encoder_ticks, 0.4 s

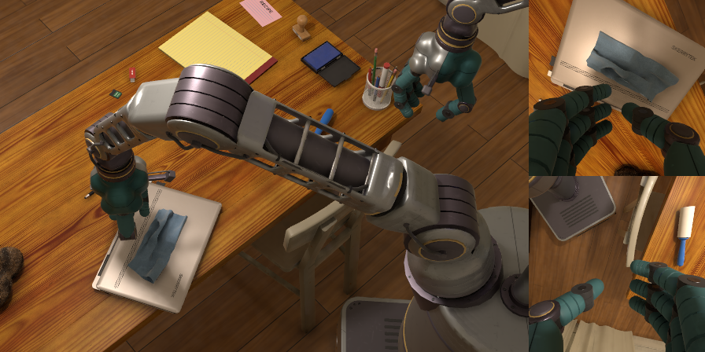R joints -18 41 22 115 -42 46 8, 498 137 276, 1 2 -100, 45 89 3, 46, tips 0 -38 232, 37 35 235, 0 36 234, -37 35 234. L joints 91 32 23 98 -32 34 -38, 223 845 114, 2 2 -100, -98 -20 -2, 17, tips 0 23 232, 37 -21 235, 0 -22 235, -37 -21 235. Torso joints 145. Camera -635 497 1679, 54 2 -84, 6 -100 2
1841,2510,2297,3355,1565,2576,2143,46,0,-38,232,37,35,235,0,36,234,-37,35,234,3078,2413,2311,3166,1690,2440,1618,17,0,23,232,37,-21,235,0,-22,235,-37,-21,235,145

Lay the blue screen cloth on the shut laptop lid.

1842,2510,2297,3356,1565,2576,2143,45,0,-38,232,37,35,235,0,36,234,-37,35,234,3038,2398,2250,3207,1725,2389,1792,7,0,20,232,37,-18,235,0,-19,235,-37,-17,235,145
